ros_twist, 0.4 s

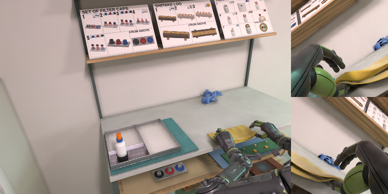R 547 -106 32, 84 7 -53, 53 5 85, 29, tips 14 25 125, 24 68 125, 6 69 125, -10 40 64, -21 39 59. L 561 108 35, 84 -14 -53, -53 8 -85, 29, tips 15 -25 125, 24 -69 125, 6 -69 125, -10 -40 65, -21 -39 59. Base. Camera -148 694 699, 88 -23 -41, -28 -95 -9

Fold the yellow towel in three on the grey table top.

right_twist: {linear: {x: -0.027, y: -0.001, z: -0.007}, angular: {x: 0.00, y: 0.00, z: 0.00}}
right_gripper: {position: 0.033}
right_thumb: {thumb_x: 0.000, thumb_y: -0.007, thumb_z: 0.000}
right_index: {index_x: 0.000, index_y: 0.009, index_z: 0.001}
right_middle: {middle_x: 0.000, middle_y: 0.009, middle_z: -0.001}
right_ring: {ring_x: 0.000, ring_y: 0.000, ring_z: 0.002}
right_little: {little_x: 0.000, little_y: 0.000, little_z: 0.000}
left_twist: {linear: {x: -0.040, y: -0.002, z: -0.002}, angular: {x: 0.00, y: 0.00, z: 0.00}}
left_gripper: {position: 0.033}
left_thumb: {thumb_x: 0.001, thumb_y: 0.007, thumb_z: 0.000}
left_index: {index_x: -0.001, index_y: -0.009, index_z: 0.000}
left_middle: {middle_x: 0.001, middle_y: -0.006, middle_z: 0.001}
left_ring: {ring_x: 0.000, ring_y: 0.000, ring_z: 0.000}
left_little: {little_x: 0.000, little_y: 0.000, little_z: 0.000}
cmd_vel: {linear: {x: 0.000, y: 0.000}, angular: {z: 0.000}}
